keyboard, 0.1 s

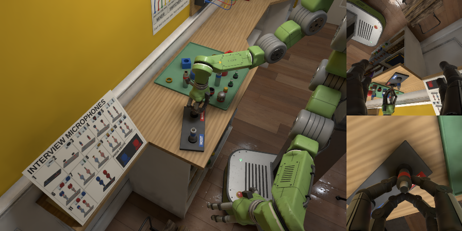R 121 870 790, -1 100 0, 74 0 67, 19, tips 18 -17 146, 18 18 146, -18 6 146, -18 -4 146. L 193 765 295, -18 87 47, -94 0 -35, 126, tips 18 74 147, 18 -74 147, -18 -74 147, -18 74 147. Base. Camera 946, 0 76 65, 100 0 0

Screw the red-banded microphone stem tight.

R> a1 s1 e4 x15
